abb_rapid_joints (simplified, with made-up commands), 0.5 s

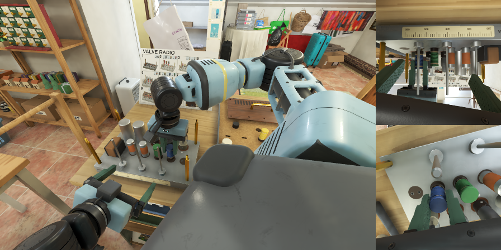R joints -50 110 72 125 91 -82 121, 408 -323 931, 2 1 -100, 92 39 2, 26. L joints 106 14 -99 116 -157 39 -129, 411 -169 954, 33 -83 -45, 94 26 20, 110. Torso joints 415. Base. Head -55 40. Camera 159 -70 1331, 44 -63 -64, -82 -57 0
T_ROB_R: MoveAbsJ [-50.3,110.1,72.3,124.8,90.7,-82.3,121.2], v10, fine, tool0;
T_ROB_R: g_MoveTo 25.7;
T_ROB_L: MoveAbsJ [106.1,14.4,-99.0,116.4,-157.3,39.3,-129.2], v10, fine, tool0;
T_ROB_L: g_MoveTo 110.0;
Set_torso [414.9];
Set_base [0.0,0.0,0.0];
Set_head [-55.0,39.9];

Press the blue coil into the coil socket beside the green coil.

T_ROB_R: MoveAbsJ [-50.8,110.3,71.8,124.6,90.1,-81.6,121.4], v10, fine, tool0;
T_ROB_R: g_MoveTo 19.4;
Set_base [0.1,0.0,0.0];
Set_head [-54.9,39.9];
